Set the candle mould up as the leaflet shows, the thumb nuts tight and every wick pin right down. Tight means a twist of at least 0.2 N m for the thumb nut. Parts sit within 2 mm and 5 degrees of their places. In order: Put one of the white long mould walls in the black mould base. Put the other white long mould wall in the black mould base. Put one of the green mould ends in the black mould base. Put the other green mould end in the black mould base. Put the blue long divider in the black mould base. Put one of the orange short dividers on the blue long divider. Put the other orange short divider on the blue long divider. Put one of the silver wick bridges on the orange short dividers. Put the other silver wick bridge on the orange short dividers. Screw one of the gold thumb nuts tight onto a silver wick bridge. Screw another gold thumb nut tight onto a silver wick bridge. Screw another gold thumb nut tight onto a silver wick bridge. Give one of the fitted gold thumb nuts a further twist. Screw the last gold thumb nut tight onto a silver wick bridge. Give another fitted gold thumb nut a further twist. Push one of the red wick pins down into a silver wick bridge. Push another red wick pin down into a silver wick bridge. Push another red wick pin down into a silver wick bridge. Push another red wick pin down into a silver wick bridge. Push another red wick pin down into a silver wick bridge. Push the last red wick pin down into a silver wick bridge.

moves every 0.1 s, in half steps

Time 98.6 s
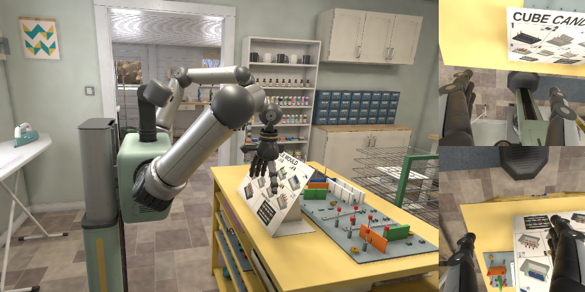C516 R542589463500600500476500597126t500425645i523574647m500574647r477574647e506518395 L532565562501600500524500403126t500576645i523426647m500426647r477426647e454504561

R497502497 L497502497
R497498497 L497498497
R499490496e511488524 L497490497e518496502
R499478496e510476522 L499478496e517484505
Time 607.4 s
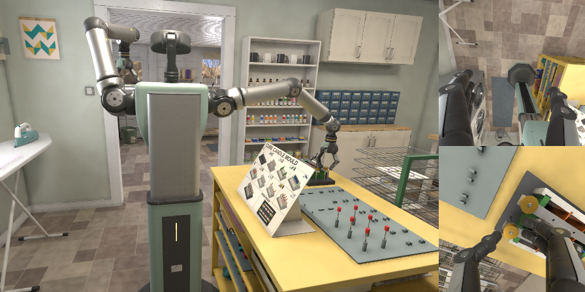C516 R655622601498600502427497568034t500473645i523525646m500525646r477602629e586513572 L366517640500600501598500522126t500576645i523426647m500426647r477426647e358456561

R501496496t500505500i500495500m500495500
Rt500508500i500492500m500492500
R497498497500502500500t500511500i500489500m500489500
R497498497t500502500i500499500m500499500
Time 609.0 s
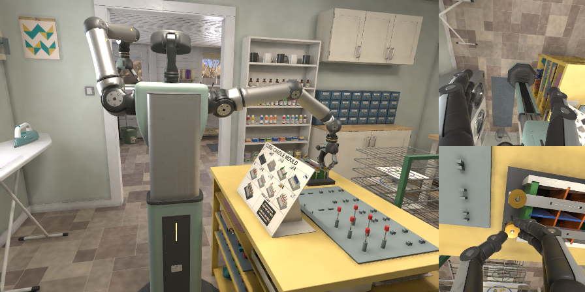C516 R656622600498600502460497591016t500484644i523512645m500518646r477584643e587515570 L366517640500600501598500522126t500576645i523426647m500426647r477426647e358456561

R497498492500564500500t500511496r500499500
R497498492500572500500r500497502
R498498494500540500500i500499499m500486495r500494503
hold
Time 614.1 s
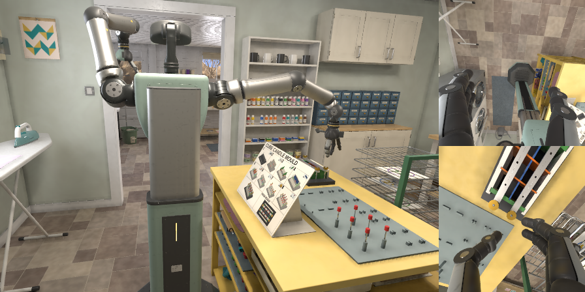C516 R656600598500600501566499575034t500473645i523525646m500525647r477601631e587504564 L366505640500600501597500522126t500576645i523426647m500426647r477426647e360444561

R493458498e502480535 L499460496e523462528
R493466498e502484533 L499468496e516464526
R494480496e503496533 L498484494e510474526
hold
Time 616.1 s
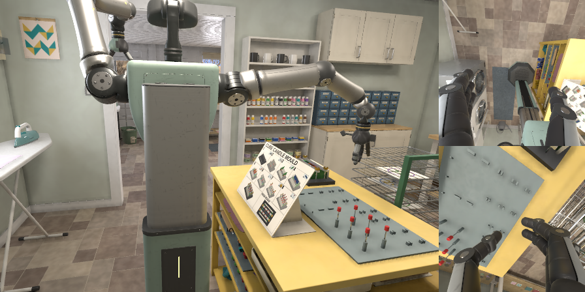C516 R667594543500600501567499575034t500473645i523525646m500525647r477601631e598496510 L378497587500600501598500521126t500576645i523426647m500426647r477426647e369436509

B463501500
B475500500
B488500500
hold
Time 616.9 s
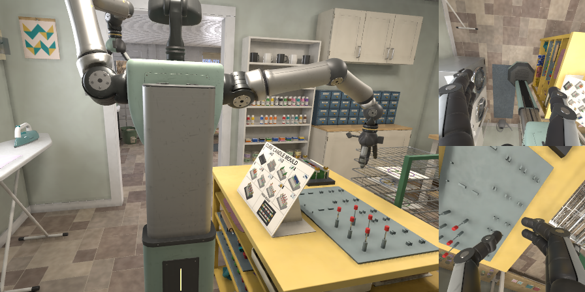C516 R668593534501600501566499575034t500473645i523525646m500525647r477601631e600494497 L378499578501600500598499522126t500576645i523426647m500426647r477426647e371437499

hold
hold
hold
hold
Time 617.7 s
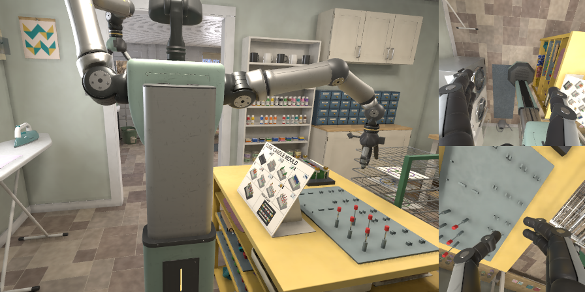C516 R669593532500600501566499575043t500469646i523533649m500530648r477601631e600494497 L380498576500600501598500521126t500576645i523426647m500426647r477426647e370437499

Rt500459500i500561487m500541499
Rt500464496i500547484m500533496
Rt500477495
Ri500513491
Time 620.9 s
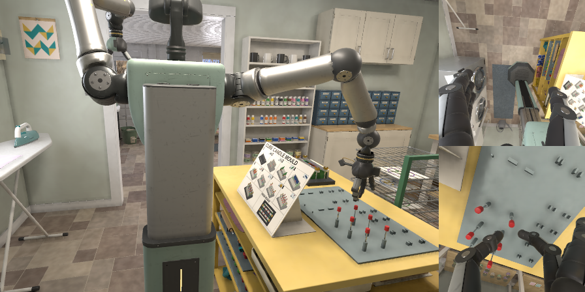C516 R642613489500600501572499569026t500475645i523602629m500519646r477599632e589490456 L380498576500600501598500521126t500576645i523426647m500426647r477426647e371437499

Rt500501500r500504496
Rm500502500
Rr500504496
Ri500500501
hold
R495504498i500500501
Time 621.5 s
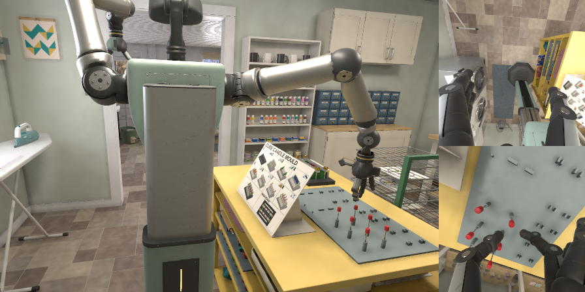C516 R642613489500600501572500569028t500476645i523603629m500521647r477599632e589490456 L380498576500600501598500521126t500576645i523426647m500426647r477426647e371437499

hold
hold
R497500497i500501499
hold
R497506497
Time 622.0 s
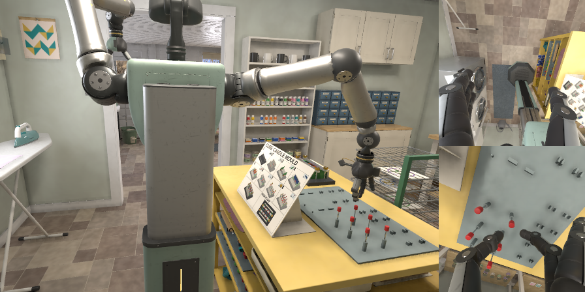C516 R641613489500600501572500569028t500476645i523601630m500521647r477599632e589490456 L380498576500600501598500521126t500576645i523426647m500426647r477426647e371437499

R497522497
R495538498
R497542497
R497538497
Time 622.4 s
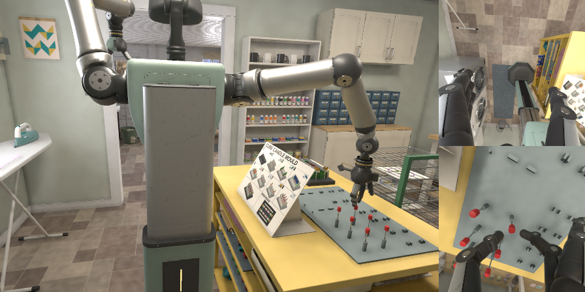C516 R641620489500600501572500569028t500476645i523601630m500521647r477599632e591494457 L380498576500600501598500521126t500576645i523426647m500426647r477426647e371437499

R495530498
R494520496
hold
R497502497
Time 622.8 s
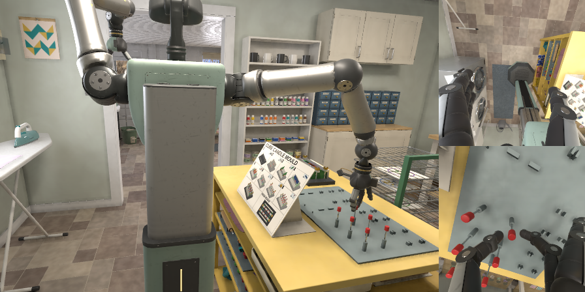C516 R641624489500600501572500569028t500476645i523601630m500521647r477599632e592497458 L380498576500600501598500521126t500576645i523426647m500426647r477426647e371437499

hold
hold
Rt500503500m500497500r500504497
Rt500505500m500495500
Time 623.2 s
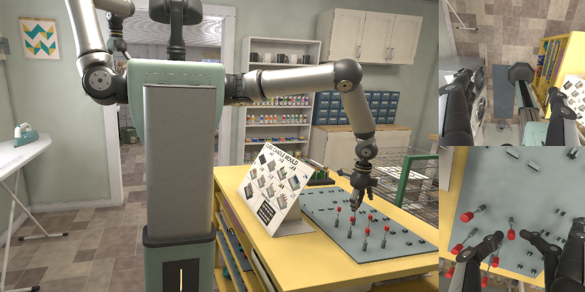C516 R642624489500600501572500569026t500477645i523601630m500520647r477600631e592497458 L380498576500600501598500521126t500576645i523426647m500426647r477426647e371437499

hold
Rt500505500m500495500
Rt500505500m500495500
Rt500505500m500495500
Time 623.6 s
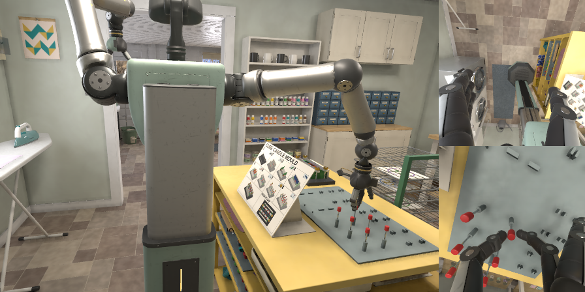C516 R642624489500600501572499569014t500483645i523601630m500515647r477603629e592497458 L380498576500600501598500521126t500576645i523426647m500426647r477426647e371437499

Rt500505500m500495500
Rt500505500m500495500
Rt500502499i500501499m500495498r500499501
Rt500505497i500499501m500489495r500496503
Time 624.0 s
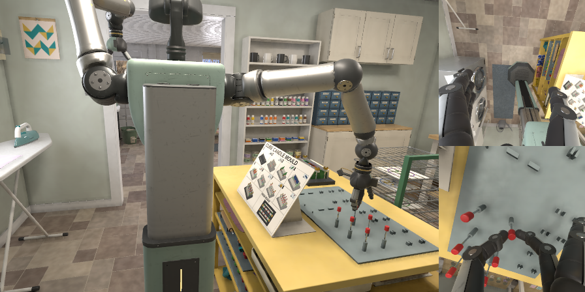C516 R642624489500600501572499569010t500485645i523601631m500513647r477602629e592497458 L380498576500600501598500521126t500576645i523426647m500426647r477426647e371437499

Rt500509496i500495504m500483492r500494505
Rt500510496i500493506r500494505
Rt500511496i500493506r500494505
Ri500494505r500494505
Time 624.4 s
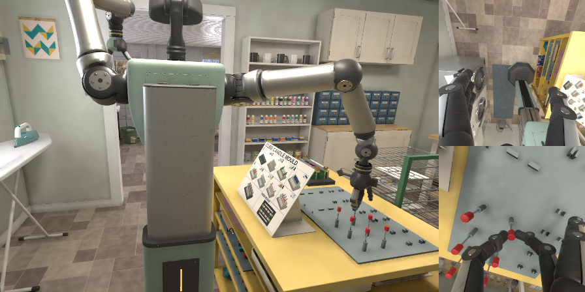C516 R642624489500600501572499569008t500485645i523595636m500511646r477596635e592497458 L380498576500600501598500521126t500576645i523426647m500426647r477426647e371437499

R494496496i500494504r500493505
R494480496t500510496r500493505
R497464497
R495448498i500496503r500496503
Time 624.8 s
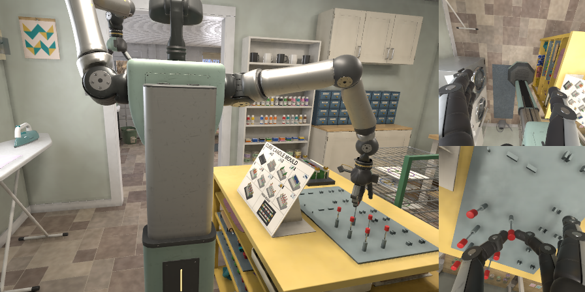C516 R642619489500600501572499569008t500485645i523589640m500511646r477589640e591494457 L380498576500600501598500521126t500576645i523426647m500426647r477426647e371437499

R494442496i500495503
R496452495r500499500
R497468497i500499500r500501499
Ri500499500
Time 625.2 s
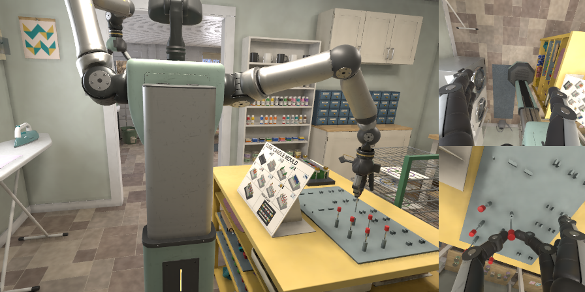C516 R641609489500600501572499569008t500485645i523585642m500511646r477585643e588488455 L380498576500600501598500521126t500576645i523426647m500426647r477426647e371437499

Ri500498501
R497502497i500496502
hold
B501500500
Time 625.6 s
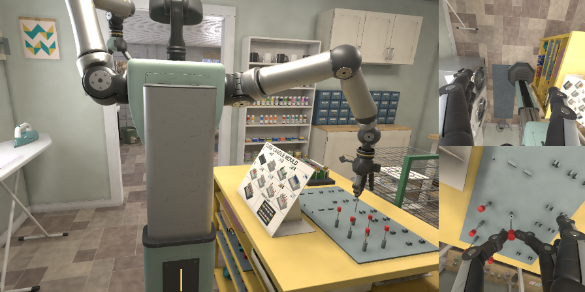C516 R641609489500600501572500569008t500485645i523582644m500511646r477584643e588487455 L380498576500600501598500521126t500576645i523426647m500426647r477426647e371437499

Ri500497501 B506500500
B514500500
R496500501500502500500 B523499501
Ri500498501 B531499501
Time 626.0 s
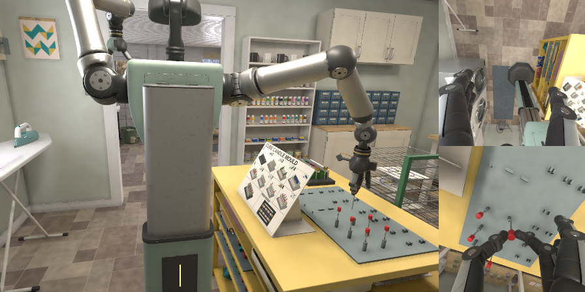C516 R640609496500600501573499569008t500485645i523579645m500511646r477584643e587487461 L378498582500600501598499522126t500576645i523426647m500426647r477426647e370437504

B539499502
B546499502
B551498502
B556498501
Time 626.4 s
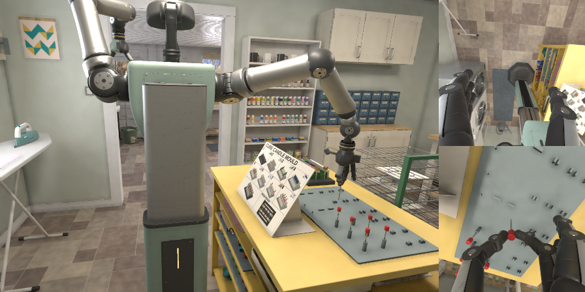C516 R636609518500600501572499569008t500485645i523578645m500511646r477584643e584489481 L374498603500600501598500522126t500576645i523426647m500426647r477426647e367436522

B559498502
B562499502
B564499502
B564499502
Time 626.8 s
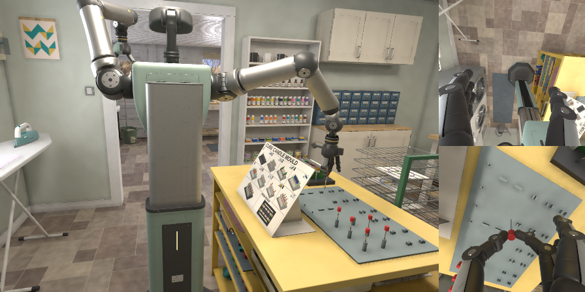C516 R630609545500600501572499569008t500485645i523577645m500511646r477584643e579489507 L367498629500600501597500523126t500576645i523426647m500426647r477426647e361436547

B564499503
B561498503
B558498502
L499500492 B554498502
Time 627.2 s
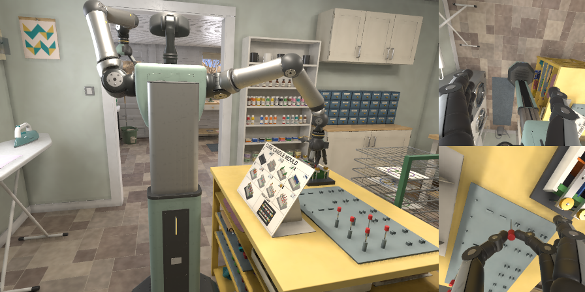C516 R625609572500600501572500570008t500485645i523577645m500511646r477584643e573489534 L362498654500600501597500523126t500576645i523426647m500426647r477426647e355436572

B549499502
B541499502
B533500501
B527499501
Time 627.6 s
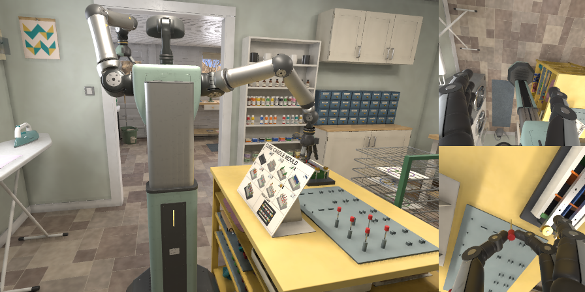C516 R620609588500600501571499570008t500485645i523577645m500511646r477584643e570490555 L356498669501600501597499524126t500576645i523426647m500426647r477426647e353436592

B519499500
B511499500
hold
hold
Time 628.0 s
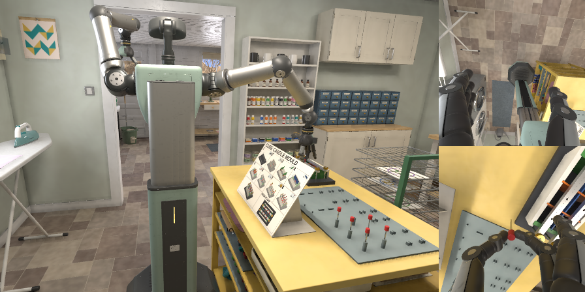C516 R620610593500600501571500570008t500485645i523577645m500511646r477584643e569490561 L357498674500600500597500524126t500576645i523426647m500426647r477426647e352436598

hold
R497498499
hold
hold
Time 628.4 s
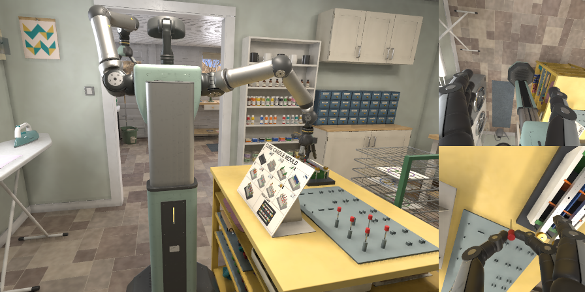C516 R620610593500600501571499570008t500485645i523577645m500511646r477584643e569490561 L356498673500600501597500524126t500576645i523426647m500426647r477426647e353436598

hold
hold
hold
hold
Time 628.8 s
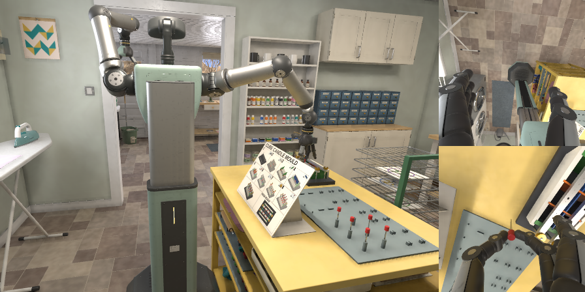C516 R620609593500600501571499570008t500485645i523577645m500511646r477584643e569490561 L356498673500600501597500524126t500576645i523426647m500426647r477426647e352436598

R503480509500502500500
R511464526500504500500 L500500500
R523462545500508500500
R531470561500512500500
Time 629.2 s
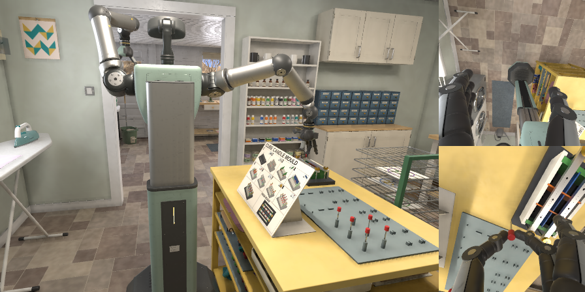C516 R623603600500600501574499567008t500485645i523577645m500511646r477584643e570488564 L356498674500600501597500524126t500576645i523426647m500426647r477426647e352436598

R541474579500514500500
R547476589500516500500
R551478599500518500500
R552478602500518500500
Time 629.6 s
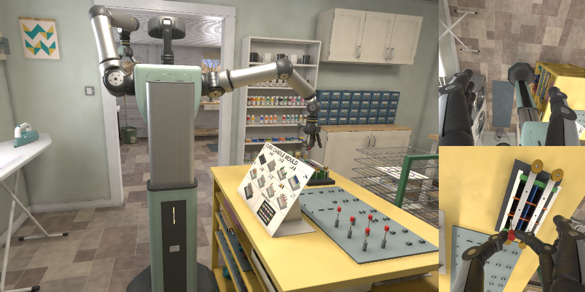C516 R634598620499600501582500557008t500485645i523577645m500511646r477584643e576492580 L356498674500600501597500524126t500576645i523426647m500426647r477426647e352436598

R547480594500518500500
R542482580501516497500
R535492566501512497500
R527504552499510498500
